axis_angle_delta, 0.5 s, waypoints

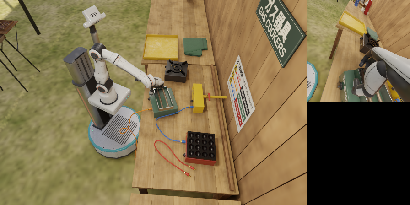R 431 203 926, -1 0 -100, -5 100 0, 32, tips 22 29 160, 23 103 161, 9 62 106, -14 57 94, -30 55 85. Base. Camera 984 -761 2212, -31 52 -80, 88 48 -2

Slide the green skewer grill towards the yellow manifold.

position: 1.7 -0.4 -1.6; rotation: 0.44 -0.44 -0.78 0.6; thumb: 0.0 0.0 0.0; index: 0.0 0.0 0.0; middle: 0.0 0.0 0.0; ring: 0.0 0.0 0.0; little: 0.0 0.0 0.0
base: 0.0 0.0 0.0
